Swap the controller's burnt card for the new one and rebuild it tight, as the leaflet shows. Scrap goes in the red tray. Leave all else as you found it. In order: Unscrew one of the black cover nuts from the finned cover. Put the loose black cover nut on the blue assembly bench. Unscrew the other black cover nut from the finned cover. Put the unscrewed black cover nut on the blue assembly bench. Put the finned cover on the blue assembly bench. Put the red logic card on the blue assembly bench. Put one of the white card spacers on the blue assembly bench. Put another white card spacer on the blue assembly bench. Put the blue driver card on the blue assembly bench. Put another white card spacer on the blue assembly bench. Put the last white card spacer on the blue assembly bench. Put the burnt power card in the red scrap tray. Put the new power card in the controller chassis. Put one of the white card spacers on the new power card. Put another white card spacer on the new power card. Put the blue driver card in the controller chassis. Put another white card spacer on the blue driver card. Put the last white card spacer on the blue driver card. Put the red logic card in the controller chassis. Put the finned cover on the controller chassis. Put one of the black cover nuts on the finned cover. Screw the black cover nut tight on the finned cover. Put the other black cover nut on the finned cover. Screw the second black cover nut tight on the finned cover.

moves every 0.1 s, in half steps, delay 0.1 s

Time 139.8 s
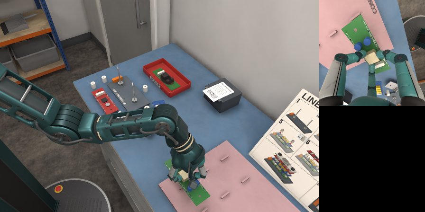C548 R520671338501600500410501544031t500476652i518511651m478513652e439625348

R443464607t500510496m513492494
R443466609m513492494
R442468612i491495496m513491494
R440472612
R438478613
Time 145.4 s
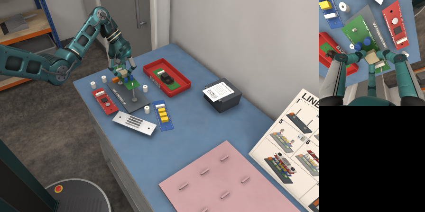C548 R462662449501600500410501544030t500476652i519511652m478512652e415619400

R496500499t499511496i493498498m513488493
R497500497t499511496i493498497m513489493
R499500496t499511496i493497497m513489493
R503500497t499511495i493498497m513489493
R506500498t499511495i493498497m512489493
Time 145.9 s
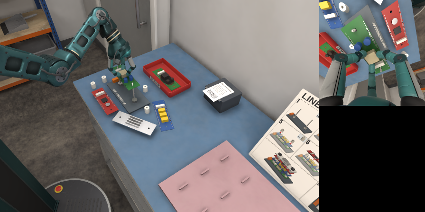C548 R462662449501600500410501544030t500476652i519511652m478512651e414620400

R505498503t499511495i493498497m512489493
R501500504t499511496i493498498m512489494
R499504503t499511496i493498498m512489494
R498504501t499511496i493498498m512489494
R498502501t499511495i493498497m512489493
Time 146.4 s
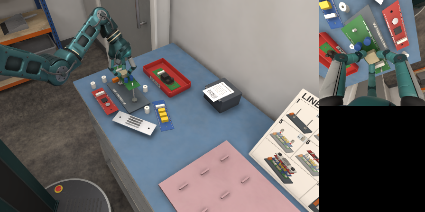C548 R462662449501600500410501544030t500476652i519511652m478512651e415620400

Rt499511495i493498497m512489493
Rt499511495i493498497m513488493
Rt499511496i493498498m512489494
Rt499511496i493498498m512489494
Rt499511496i493498498m512489494
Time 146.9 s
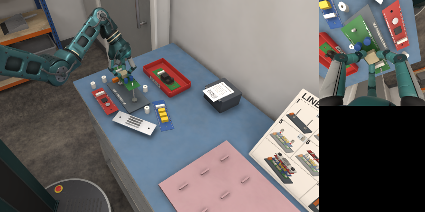C548 R462663449501600500410501544030t500476652i519511652m478512651e414620400

Rt499511495i493498497m513488493
Rt499511495i493498497m513488493
R500510500t499511495i493498497m512488493
R500528500i493498497m512488493
R500546500t499511496i493498498m512489494
R500560500t499511496i493498498m512488494
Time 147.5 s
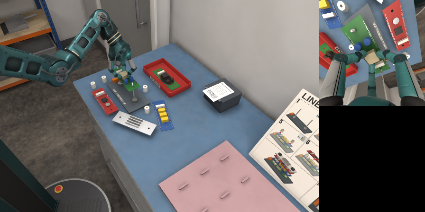C548 R462665449501600500410501544030t500476652i519511652m478512651e414620400

R500566500t499511496i493498498m512488494
R500564500t499510496i495499498m511489494
R500552500i494498497m512488493
R500534500t499511495i493498497m513488493
R500516500t499511495i493498497m513488492
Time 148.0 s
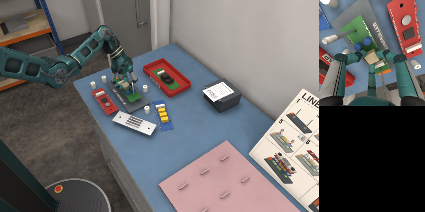C548 R462682449501600500410501544030t500476652i519511652m478512652e414621399

R500506500t499511495i493498497m512488493
Rt499511496i493498498m511488494
Rt499511496i493498498m511488494
Rt499511496i494498498m511488494
Rt500506498i496499499m506493497
R500502500t500501500i499500500m501499500
R500500500t500499500i501500500m499500500
Rt500499500i501501500m499501500
Rt500499500i502501500
